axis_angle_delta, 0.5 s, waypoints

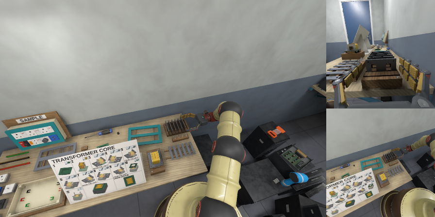R 599 -119 812, -3 100 -1, 100 3 0, 116. Base. Camera 56 169 1669, 64 -15 -75, -22 -97 0

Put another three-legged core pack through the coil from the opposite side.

position: 0.1 0.0 0.0; rotation: 1.00 -0.02 0.05 0.3; gripper: 10.3
base: 0.0 0.0 0.0
